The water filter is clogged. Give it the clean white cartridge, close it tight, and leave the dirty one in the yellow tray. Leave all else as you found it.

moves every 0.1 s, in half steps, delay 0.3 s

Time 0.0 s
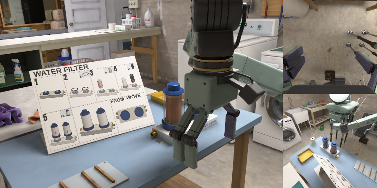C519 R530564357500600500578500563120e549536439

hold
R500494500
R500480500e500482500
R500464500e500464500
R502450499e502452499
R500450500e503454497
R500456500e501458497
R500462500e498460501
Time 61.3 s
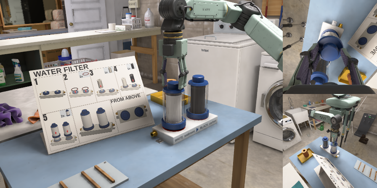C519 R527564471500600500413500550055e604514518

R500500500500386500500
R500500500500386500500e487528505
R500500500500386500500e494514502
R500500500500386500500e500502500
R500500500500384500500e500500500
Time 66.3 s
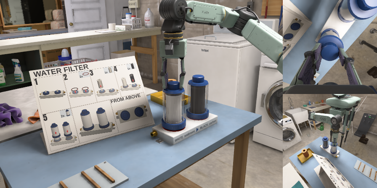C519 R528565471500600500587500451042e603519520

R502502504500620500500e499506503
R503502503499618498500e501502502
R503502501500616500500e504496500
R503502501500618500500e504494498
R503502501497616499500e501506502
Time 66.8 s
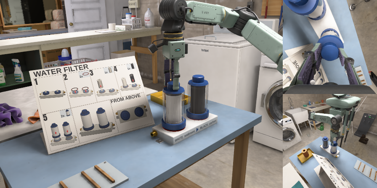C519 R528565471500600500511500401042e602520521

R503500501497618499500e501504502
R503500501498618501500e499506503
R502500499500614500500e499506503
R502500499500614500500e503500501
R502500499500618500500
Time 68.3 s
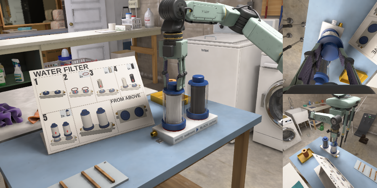C519 R528565471500600500417500556043e603517520

R500500500500476500500
R500500500500438500500
R500500500500408500500e484542513
R500500500500396500500
R500502500500390500500
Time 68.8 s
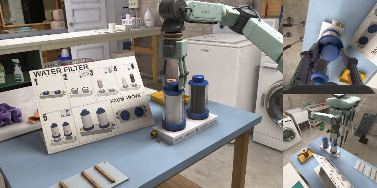C519 R528565471500600500414500551054e603518520

R500502500500390500500e487526505
R500502500500390500500e495514504
R500500500500390500500e500500500
R500500500500390500500e500500500
R498500501500390500500e502496499
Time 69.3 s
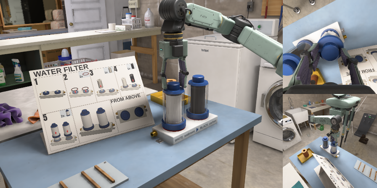C519 R528565471500600500411500455054e599528523

R499500498500392500500e500498500
R500500500500390500500e502496499
R500500500500390500500e500500500
R500500500500388500500e502498499
R502500499500390500500e503500501
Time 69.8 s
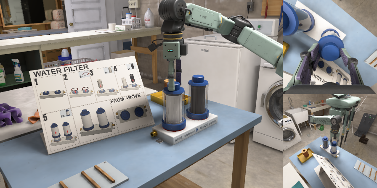C519 R528565471500600500478500402054e599528523

R502500499500392500500e499508503
R500500500500390500500e501502502
R498500501500388500500e498504501
R498500501500390500500e502494499
R498500501500390500500e500500500
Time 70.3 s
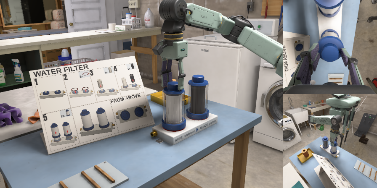C519 R529565471500600500576500435054e599528523

R500500500500388500500e502496499
R500500500500390500500e497502499
R500500500500390500500e502496499
R500500500500388500500
R500500500500388500500e500500500
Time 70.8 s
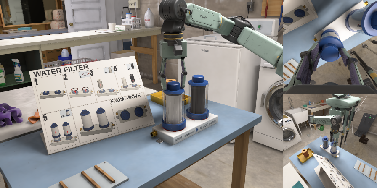C519 R528565472500600500598500518054e599528523

R500500500500392500500e500500500
R501498502502392499500e504490498
R500500500500392500500e498504501
R500500500500416500500
R500500500500458500500
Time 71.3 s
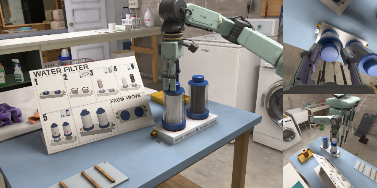C519 R528565472500600500540500592054e599528523

R500500500
R500500500500500500481
hold
hold
hold
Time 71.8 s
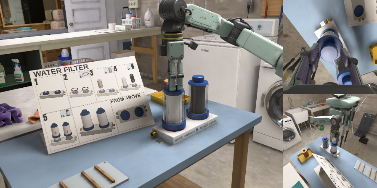C519 R528565472500600500484500599054e598530523

hold
hold
R499500503500500500492
R499500503500518500500
R499500503500544500500
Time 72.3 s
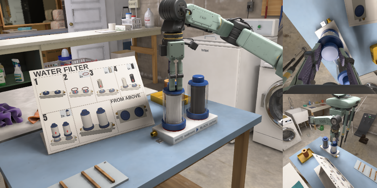C519 R528565472500600500484500599043e598530523

R499500503500574500500
R499500503500598500500e520456490
R499500503500612500500
R499502503502614499500
R499502503502614499500e507482495
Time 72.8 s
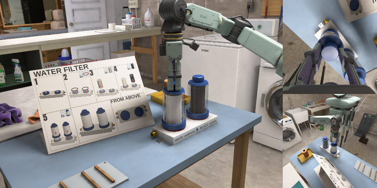C519 R528565472500600500511500599042e599527523

R499502503502616499500e498502501
R499502503502616499500e498502501
R501502502500616500500e499498498
R499502503500618500500e501494497
R499502503500616500500e498504501
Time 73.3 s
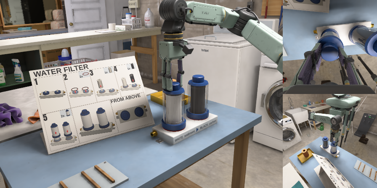C519 R528565472500600500593500536042e602520521

R499502503500614500500e499496498
R499502503500616500500e498502501
R499502503500614500500e500500500
R499502503500614500500e498506501
R499502503500614500500e502498499
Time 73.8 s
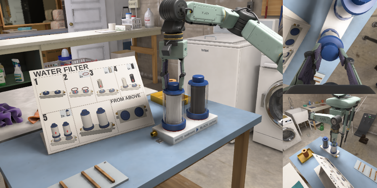C519 R529565471500600500579500439042e602519521

R499502503500616500500e500500500
R501502502500614500500e501504502
R501500502500616500500e501502502
R501500502498616501500e503500501
R501500502498614501500e504496500
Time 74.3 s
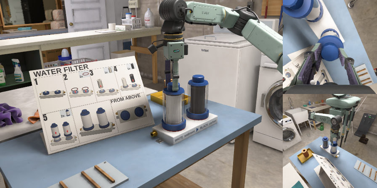C519 R528565471500600500501500400042e602519520

R501500502498602501500e501506502
R501500502498586501500e500508504
R501500502498568501500
R501500502500556500500e504496500
R501500502500548500500e500510504
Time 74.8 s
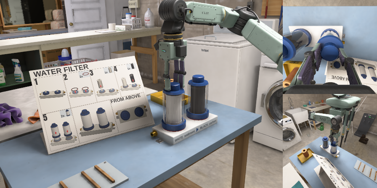C519 R528566471500600500413500451042e602520521

R501500502500546500500e498514505
R501500502500536500500
R501500502500520500500
hold
hold
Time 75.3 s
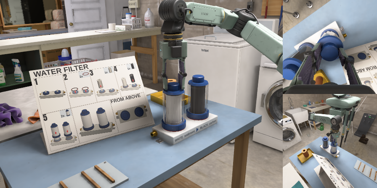C519 R528566471500600500401500489043e602521521

R501500502502506499522
hold
hold
hold
hold
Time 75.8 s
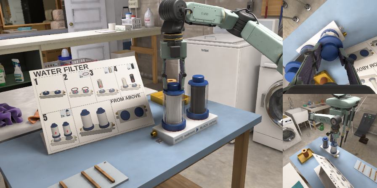C519 R528566471500600500400500496043e602521521

hold
R500496500500500500510
R500480500
R500458500
R502432499
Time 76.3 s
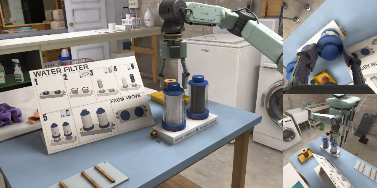C519 R528566471500600500400500498065e602520521

R508414499500500500540
R516404496500500500540
R523406493500500500540e510464483
R528416490500500500540e512470486
R531430491500500500533
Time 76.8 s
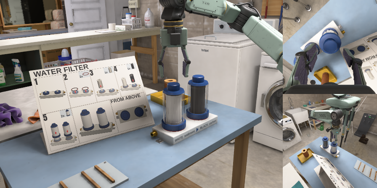C519 R529550471500600500400500498075e603512517

R526448496
R519466499
R508484499
R504494498
hold
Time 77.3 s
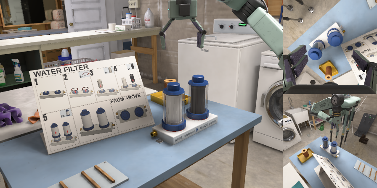C519 R536532469499600500400499498117e607506514

hold
hold
hold
hold
hold
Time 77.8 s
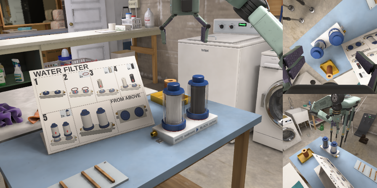C519 R536531469500600500400500498120e607505514

hold
hold
hold
hold
hold
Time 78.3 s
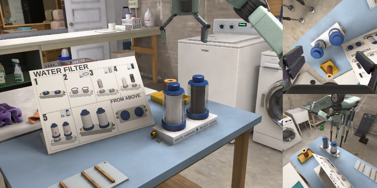C519 R536531469500600500400500498120e607505514

done
